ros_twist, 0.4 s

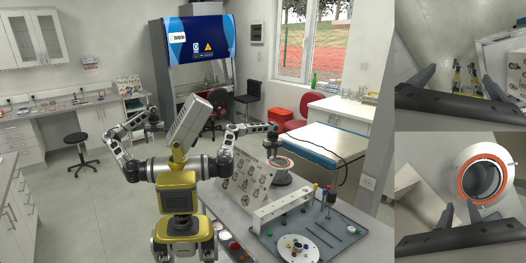R 432 -562 203, 0 0 -100, 12 -99 0, 32. L 407 165 373, 0 0 -100, 0 -100 0, 110. Base. Camera -976 -141 1004, 92 3 -39, 1 -100 -7

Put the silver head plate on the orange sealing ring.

right_twist: {linear: {x: -0.256, y: 0.004, z: 0.035}, angular: {x: 0.03, y: 0.10, z: -1.03}}
right_gripper: {position: 0.036}
left_twist: {linear: {x: 0.000, y: 0.000, z: 0.000}, angular: {x: 0.00, y: 0.00, z: 0.00}}
left_gripper: {position: 0.110}
cmd_vel: {linear: {x: 0.000, y: 0.000}, angular: {z: 0.000}}
